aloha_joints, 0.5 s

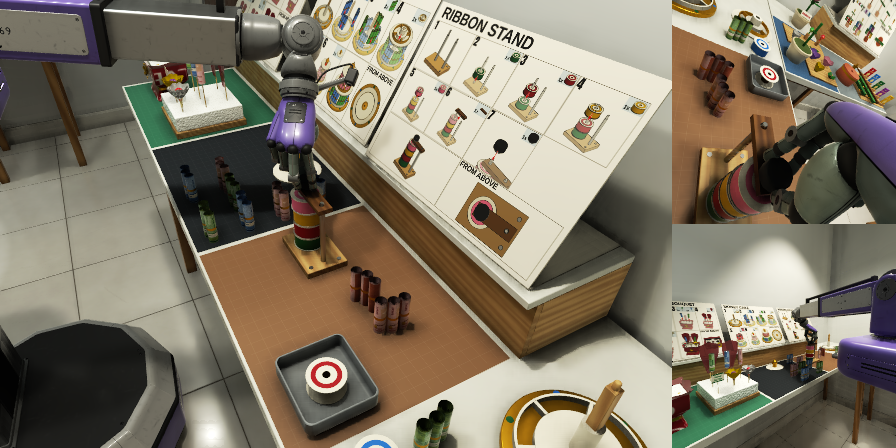R joints 16 85 178 -37 -92 102, 643 -290 154, 0 0 -100, -45 -89 0, 16, tips 7 31 121, 31 61 122, 5 62 121, -8 29 64, -17 31 56. Torso joints 714. Base. Camera 444 -988 616, 27 74 -61, 94 -35 0
[0.283, 1.479, 0.178, -0.637, -1.608, 1.776, 0.17, 0.007, 0.031, 0.121, 0.031, 0.061, 0.122, 0.005, 0.062, 0.121, -0.008, 0.029, 0.064, -0.017, 0.031, 0.056, 0.714, 0.000, 0.000, 0.000]

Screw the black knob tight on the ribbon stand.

[0.282, 1.486, 0.180, -0.637, -1.615, 1.773, 0.01, 0.016, 0.059, 0.108, 0.022, 0.047, 0.118, 0.005, 0.050, 0.115, -0.008, 0.029, 0.063, -0.016, 0.031, 0.057, 0.715, 0.000, 0.000, 0.000]
